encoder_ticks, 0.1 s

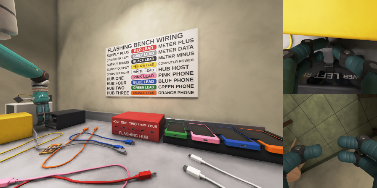R joints 99 129 -73 108 112 -91 -80, 328 -538 182, 0 0 -100, 9 100 0, 20, tips 0 -19 129, 12 18 130, -12 18 130. L joints 115 138 -123 67 -61 78 48, 133 753 48, 5 -12 -99, -23 96 -13, 9, tips 0 11 145, 12 -13 146, -12 -16 147. Torso joints 406. Base. Head 46 0. Camera 162 65 187, 70 72 0, 72 -70 0
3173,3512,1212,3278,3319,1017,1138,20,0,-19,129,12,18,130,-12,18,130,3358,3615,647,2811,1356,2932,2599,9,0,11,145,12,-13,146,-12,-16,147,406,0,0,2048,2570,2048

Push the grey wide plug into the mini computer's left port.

3173,3512,1212,3278,3318,1017,1138,20,0,-19,129,12,18,130,-12,18,130,3360,3609,644,2805,1358,2932,2599,0,0,-4,138,12,-2,142,-12,-2,142,406,0,0,2048,2569,2048
